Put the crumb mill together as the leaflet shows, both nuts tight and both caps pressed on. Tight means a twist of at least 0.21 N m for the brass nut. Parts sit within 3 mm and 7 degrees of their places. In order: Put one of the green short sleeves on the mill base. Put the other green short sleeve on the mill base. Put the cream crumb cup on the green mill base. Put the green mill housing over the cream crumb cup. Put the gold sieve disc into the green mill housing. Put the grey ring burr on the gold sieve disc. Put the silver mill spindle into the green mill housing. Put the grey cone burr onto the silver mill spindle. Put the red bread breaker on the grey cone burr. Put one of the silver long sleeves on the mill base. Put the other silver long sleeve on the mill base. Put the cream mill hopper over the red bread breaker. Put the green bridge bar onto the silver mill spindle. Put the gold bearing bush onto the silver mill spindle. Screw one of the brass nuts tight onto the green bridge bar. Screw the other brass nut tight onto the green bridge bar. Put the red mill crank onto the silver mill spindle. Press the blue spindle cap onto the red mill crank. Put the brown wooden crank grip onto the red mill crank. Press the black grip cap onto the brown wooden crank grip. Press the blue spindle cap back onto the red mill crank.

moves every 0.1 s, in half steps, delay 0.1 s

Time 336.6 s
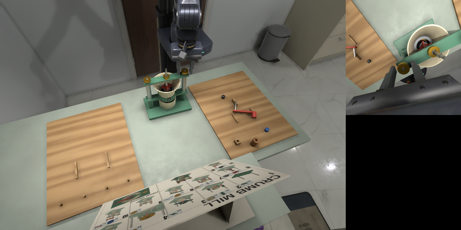C555 R515642399500600500402500482040e517554479

R501500502498396501500
R501500502498396501500
R500498503500394500500
R498498501500392500500
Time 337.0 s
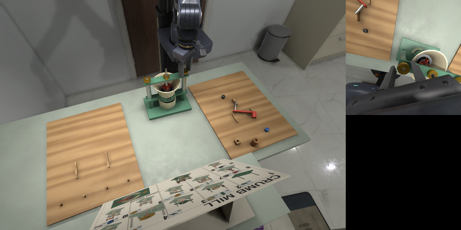C555 R515642399500600500445499417040e517554479

R497500500500394500500
R498500501500394500500
R498500501500394500500
R501498502500394500500
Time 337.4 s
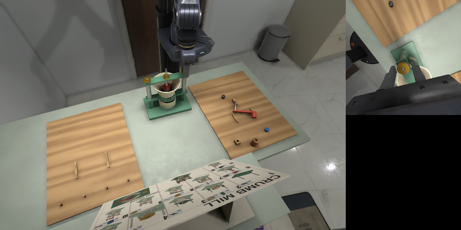C555 R515642399500600500533500406040e517554479

R501498502500396500500
R500500500500408500500
R498500501500428500500
R498500501500454500500
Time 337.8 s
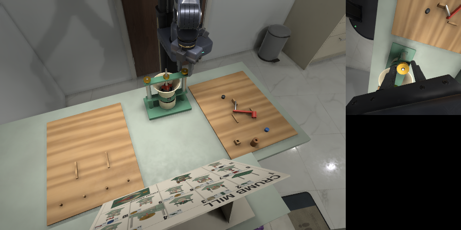C555 R515642399500600500588500452040e517554479

R500498503500480500500
hold
hold
R498500501500500500496
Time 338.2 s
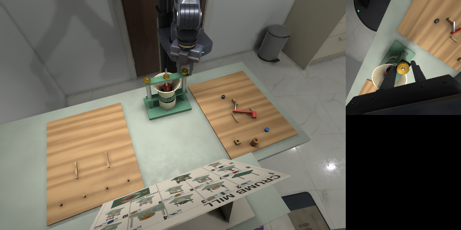C555 R515642400500600500594500466040e517554479

hold
R500500500500500500496
R500498500499500498496
hold
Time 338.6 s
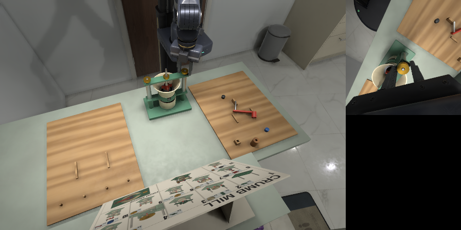C555 R515642399500600500594500466033e517554479

R498498501500502500496
hold
R501500502500500500496
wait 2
R501500502500510500500
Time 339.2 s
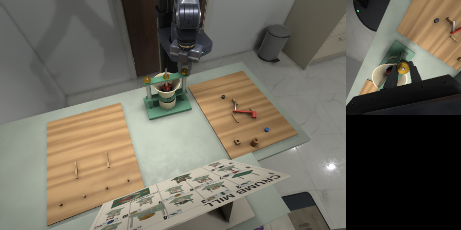C555 R515642399500600500594500465029e516554479

R501500502500528500500
R501500502500552500500
R500498500500576500506
R500498500500590500506
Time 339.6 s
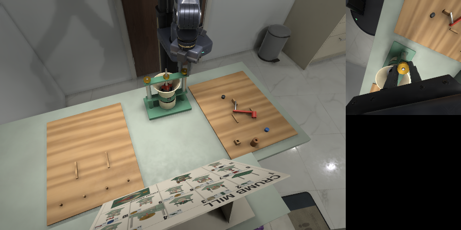C555 R515642400500600500584500446028e517554479

R500498500500594500500
R500498500500594500500
R500498500500594500500
R500498500500592500500
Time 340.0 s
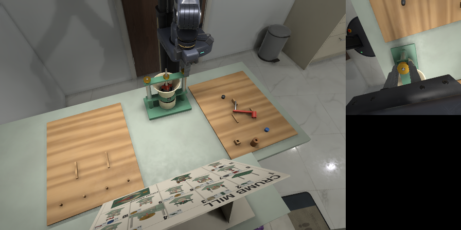C555 R515642399500600500521500402027e517554479

R500498500500592500500
R500498500500592500500
R500498500500594500500
R500498500500594500500
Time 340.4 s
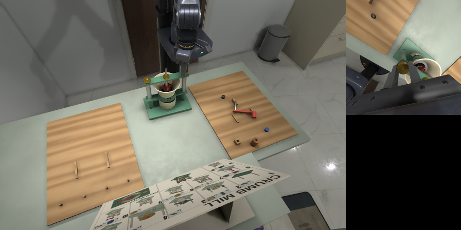C555 R515642399500600500461500408027e517554479

R500496500500592500500
R500496500500594500500
R500498500500592500500
R500498500500594500500
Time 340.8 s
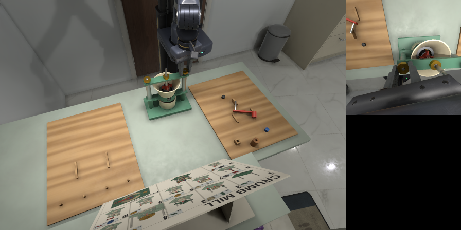C555 R515642399500600500410500456027e517554479

R500498500500594500500
R500496500500594500500
R500496500500592500500
R500496500498592501500
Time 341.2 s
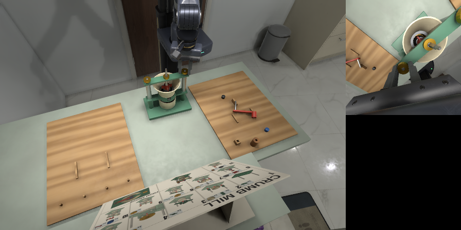C555 R515642399500600500403500526027e517554479

R498496501498594501500
R498496501499594498500
R498496501499592498500
R498496501500592500500
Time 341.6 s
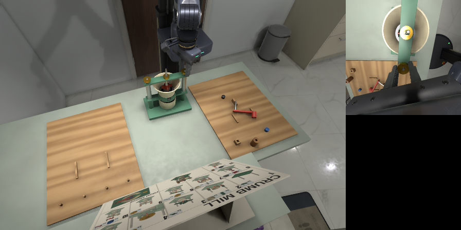C555 R515642400500600500452500588027e516554479

R500496500500592500500
R500496500500594500500
R500496500500594500500
R500496500500592500500
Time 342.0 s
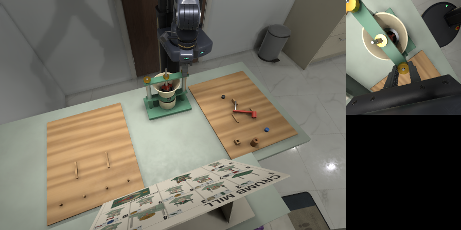C555 R515642400500600500512500599027e516554479

R500496500500592500500
R500496500500592500500
R500496500500594500500
R500496500500584500500
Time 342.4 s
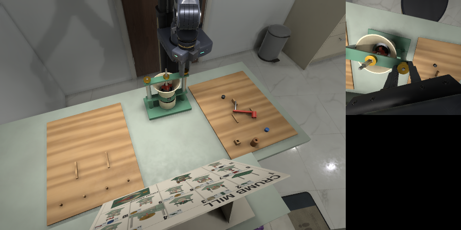C555 R515642400500600500573500568027e516554479

R500496500500564500500
R500496500500538500500
R500496500500516500500
hold
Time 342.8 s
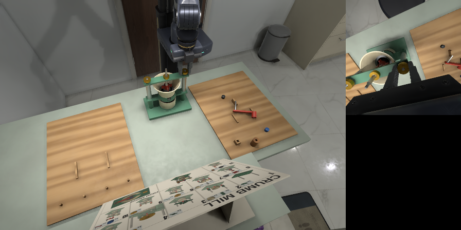C555 R515642400500600500597500525027e516554479

hold
R500496500500500500515
R500496500500500500513
hold
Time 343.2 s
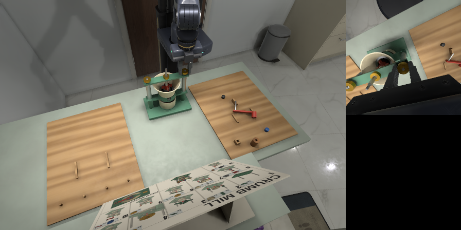C555 R515642399500600500597500523036e517554479

hold
hold
R500502503
R500504503500496500500
R498502501500478500500
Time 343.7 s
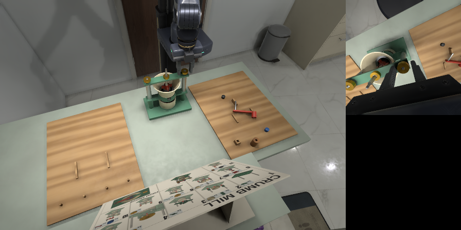C555 R515642399500600500597500524040e517554479

R498500501500454500500
R500498500500426500500
R500498500500404500500
R498498501499394498500
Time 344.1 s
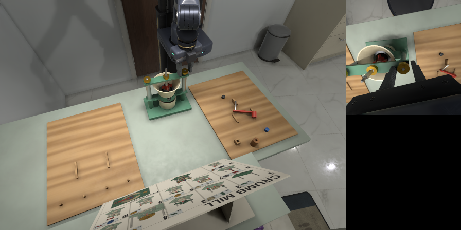C555 R515642399500600500584500555040e517554479

R500498503499394498500
R500498503500396500500
R498500501498396501500
R498500501500394500500
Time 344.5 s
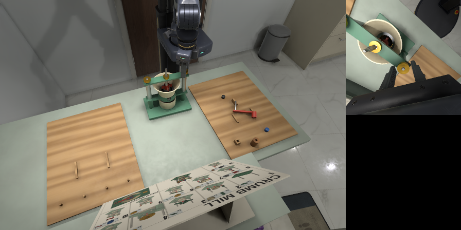C555 R515642400500600500518500598040e517554479

R498498501500394500500
R500498500500394500500
R501500502500394500500
R501500502500394500500
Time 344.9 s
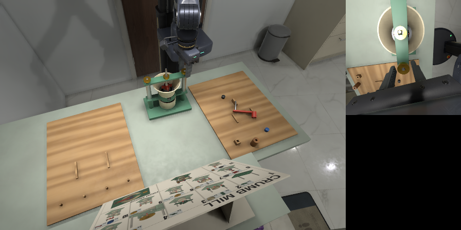C555 R515642399500600500433500574040e517554479

R500500500500394500500
R498498501500394500500
R498500501500396500500
R498500501500394500500
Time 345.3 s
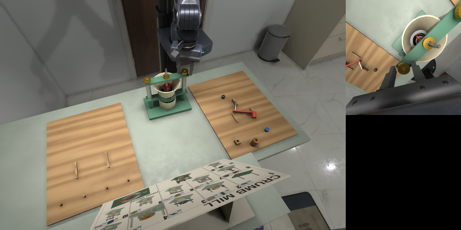C555 R515642399500600500400500503040e517554479

R498500501500392500500
R498498501498394501500
R500498500498394501500
R501498502500392500500
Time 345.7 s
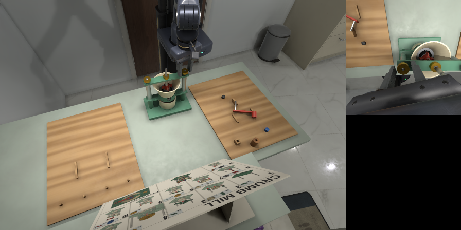C555 R515642399500600500422500437040e516554479

R500498503500394500500
R498498501500394500500
R498498501500394500500
R498500501500394500500
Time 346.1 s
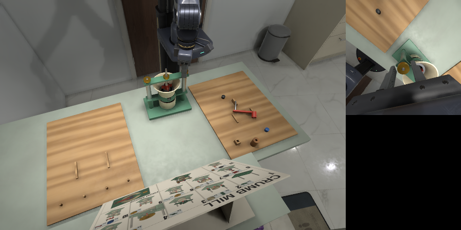C555 R515642399500600500493500400040e517554479

R500500503500394500500
R501500502500394500500
R500498500498398501500
R498498501498418501500
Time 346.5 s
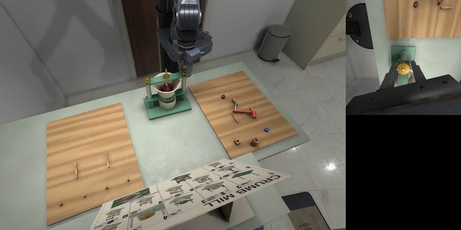C555 R515642399500600500568500427040e517554479

R500500503500440500500
R500500503500468500500
hold
hold
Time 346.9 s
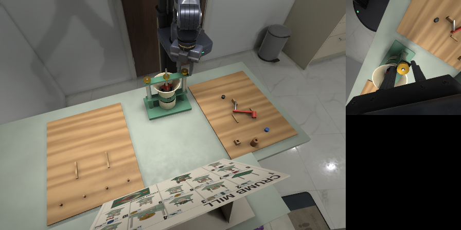C555 R515642400500600500594500465040e517554479

R500498500500500500460
hold
hold
R500500500
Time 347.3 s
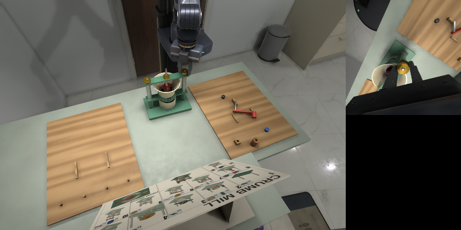C555 R515642400500600500594500466029e517554479

R500500500499504498500
R500500500499522498500
R500500500500544500500
R500500500502568499500
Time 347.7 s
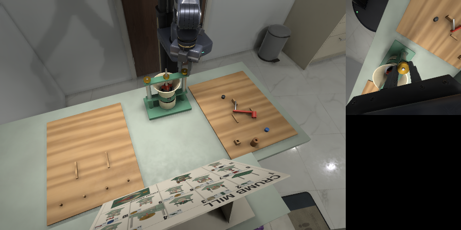C555 R515642399500600499589500455028e517554479

R500500500500588500500
R500500500500596500500
R500500500500596500500
R500500500500598500500
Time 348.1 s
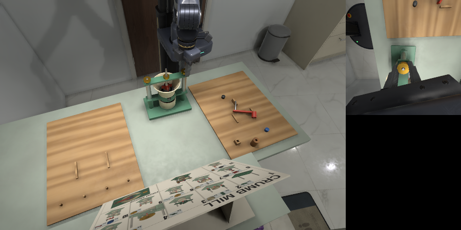C555 R515642399500600500543500410027e517554479

R500500500500598500500
R500500500500598500500
R500498500499596498500
R500498500499596498500
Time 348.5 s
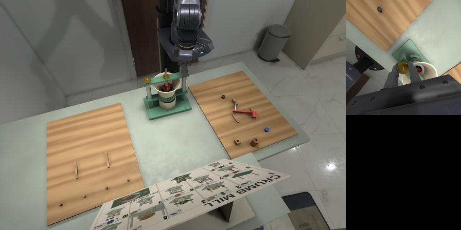C555 R515642399500600500479500402027e517554479

R500498500500598500500
R500498500500598500500
R500498500499598498500
R500498500499596498500
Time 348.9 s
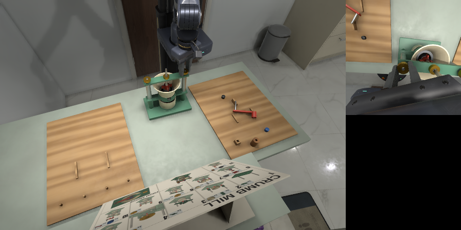C555 R515642400500600500418500443027e517554479

R500498500500596500500
R500498500500598500500
R500498500499598498500
R498498501499598498500
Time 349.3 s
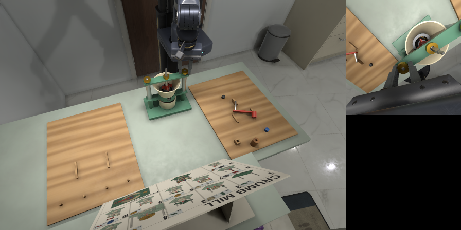C555 R515642400500600500401500513027e517554479

R498498501500598500500
R498498501500596500500
R500498500500594500500
R500498500500578500500
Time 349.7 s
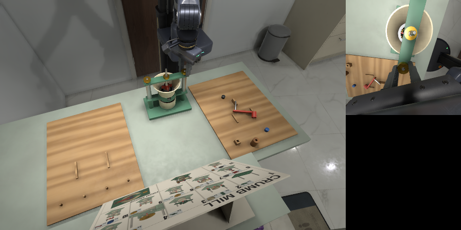C555 R515642400500600500435500576027e517554479

R500498500500556500500
R500498500500532500500
hold
hold
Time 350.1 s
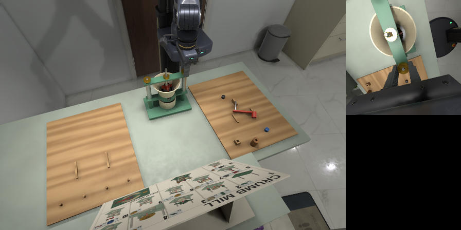C555 R515642400500600500473500596027e517554479

R500498500500530500500
R500498500500558500500
R498498501500568500500
R498498501500566500500
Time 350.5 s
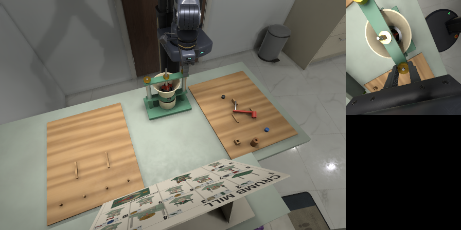C555 R515642400500600500495500600027e517554479

R498498501500542500500
hold
hold
hold
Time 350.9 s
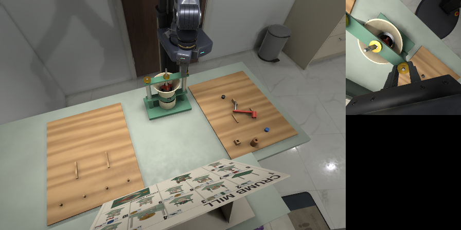C555 R515642400500600500526500597027e517554479

R498498501500530500500
R498498501500558500500
R500498500500568500500
R500498500500566500500
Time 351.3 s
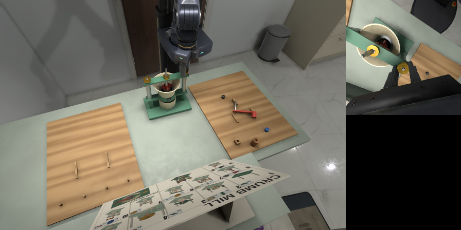C555 R515642399500600500546500589027e516554479

R500498500500540500500
R500498500500516500500
hold
hold
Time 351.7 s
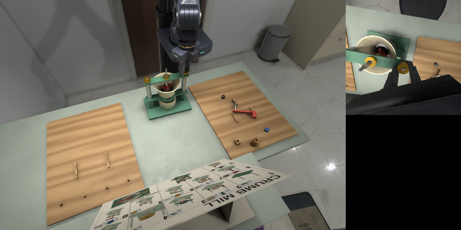C555 R515642399500600500571500571027e517554479

R500498500500530500500
R500498500500558500500
R500498500500570500500
R500498500500566500500
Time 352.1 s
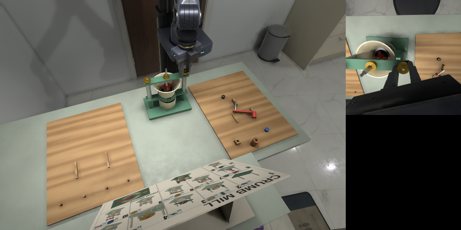C555 R515642399500600500584500554027e517554479

R498498501500544500500
hold
hold
R498498501500502500515
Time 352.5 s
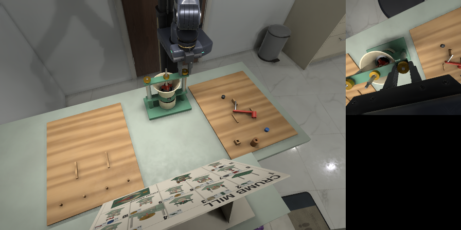C555 R515642399500600500596500527029e516554479

hold
hold
hold
hold
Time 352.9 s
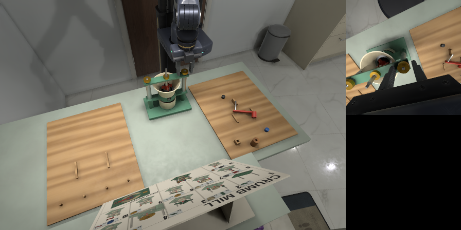C555 R515642399500600500597500526044e516554479

hold
R500496503
R500484503e501484502
R500468500e500466500
R500456500e500456500
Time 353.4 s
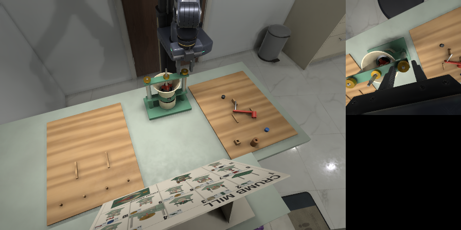C555 R515639399500600500597500526044e516553479

R498448501e501456504
R498450501e501458504
R498456501e500458503
R501458502e501458502
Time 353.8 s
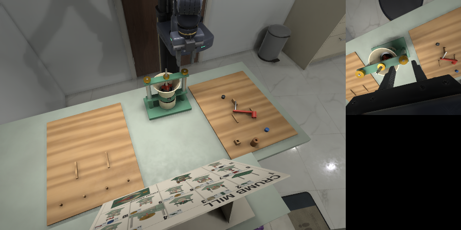C555 R515628399500600500597500526044e516544479

R501458502e501458502
R498462501e500460500
R498474501e500462497
hold
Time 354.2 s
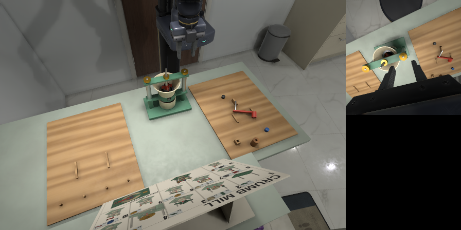C555 R515620399500600500597500526044e517535479

hold
hold
hold
R498496501
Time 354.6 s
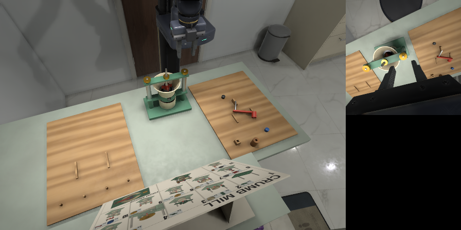C555 R515620399500600500597500526044e517532479

hold
R501498502498498501500
R507500502500494506504
R516500500501488510500
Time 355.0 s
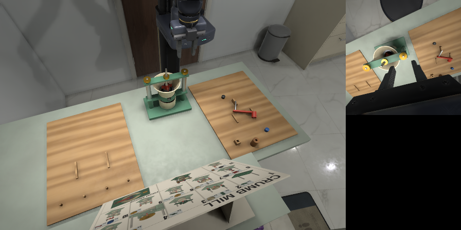C555 R515619399499600500596501527044e517532479

R524502497500480516507
R527504498500476518500
R530504498500474521503
R531502497500474521500
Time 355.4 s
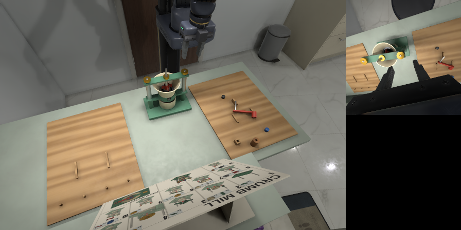C555 R520620399487599499590512541054e520532478

R531502497500474521503
R529502496500472521500
R529502496497472521504
R529506496499474520500
